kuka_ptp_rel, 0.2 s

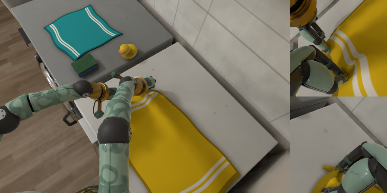R joints 109 -12 -7 56 -35 -33 86, 563 -183 15, 6 5 -100, 70 -72 1, 20, tips 13 9 104, 14 47 105, 5 37 62. L joints 86 -2 79 51 97 40 -171, 481 -99 14, -10 -11 -99, -69 72 -1, 0, tips 15 -39 101, 14 -44 104, 5 -38 53. Torso joints 658. Camera 191 -200 710, 44 2 -90, 15 -99 6

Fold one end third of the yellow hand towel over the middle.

R: GRIP(16.6)
R: SET_index({index_x -0.5, index_y -1.4, index_z 0.5})
L: PTP_REL {A1 -0.86, A2 0.13, A3 1.94, A4 0.01, A5 -2.01, A6 0.98, A7 0.12}
L: SET_index({index_x -0.4, index_y 1.3, index_z -0.3})
